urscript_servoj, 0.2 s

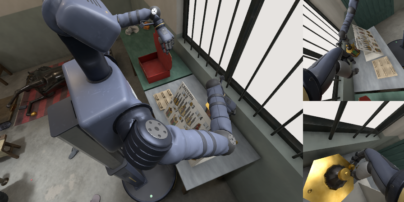R joints 49 16 -67 77 17 -105 113, 577 -149 954, 0 0 -100, 43 -90 0, 21, tips 14 28 125, 24 64 125, 6 64 125, -9 41 57, -22 40 52. L joints 83 71 -81 97 125 -75 -68, 471 297 1187, 0 -7 -100, -1 100 -7, 7, tips 16 -31 125, 16 -62 126, 7 -44 74, -10 -40 66, -21 -39 59. Torso joints 874. Base. Camera 52 -373 1733, 21 57 -79, 85 -51 -14
servoj([0.8578, 0.2838, -1.1737, 1.3376, 0.2896, -1.8276, 1.9723]) # right
rq_move(200) # right
set_thumb([0.014, 0.028, 0.125]) # right
set_index([0.024, 0.064, 0.125]) # right
set_middle([0.006, 0.064, 0.125]) # right
set_ring([-0.009, 0.041, 0.057]) # right
set_little([-0.022, 0.040, 0.052]) # right
servoj([1.4519, 1.2358, -1.4201, 1.6889, 2.1893, -1.3107, -1.1912]) # left
rq_move(237) # left
set_thumb([0.016, -0.031, 0.125]) # left
set_index([0.016, -0.062, 0.126]) # left
set_middle([0.007, -0.044, 0.074]) # left
set_ring([-0.010, -0.040, 0.066]) # left
set_little([-0.021, -0.039, 0.059]) # left
set_torso([0.874])
set_base([0.000, 0.000, 0.0000])

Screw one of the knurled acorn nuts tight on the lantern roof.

servoj([0.8699, 0.4289, -1.2656, 1.5148, 0.3075, -1.6220, 1.7357]) # right
rq_move(190) # right
set_thumb([0.014, 0.027, 0.125]) # right
set_index([0.024, 0.066, 0.125]) # right
set_middle([0.006, 0.067, 0.125]) # right
set_ring([-0.010, 0.041, 0.058]) # right
set_little([-0.021, 0.040, 0.053]) # right
servoj([1.4544, 1.2360, -1.4191, 1.6920, 2.1887, -1.3117, -1.1867]) # left
rq_move(238) # left
set_thumb([0.016, -0.030, 0.125]) # left
set_index([0.017, -0.063, 0.126]) # left
set_torso([0.873])
set_base([0.000, 0.000, 0.0005])
